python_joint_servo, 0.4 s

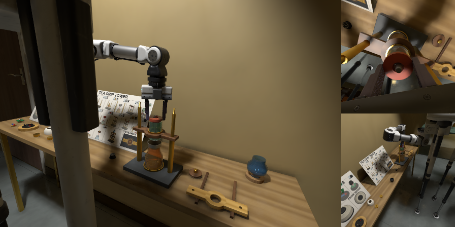R joints -42 104 80 143 73 85 54, 486 -151 244, 0 0 -100, 43 -90 0, 53. Torso joints 655. Base. Camera -72 -369 432, 92 26 -28, 29 -96 6
arm.servo_j([-0.740, 1.814, 1.391, 2.490, 1.280, 1.483, 0.940])
arm.gripper.move(0.053)
torso.move(0.655)
base.move(0.000, 0.000, 0.000)

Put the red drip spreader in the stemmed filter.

arm.servo_j([-0.738, 1.812, 1.399, 2.492, 1.289, 1.480, 0.938])
arm.gripper.move(0.041)
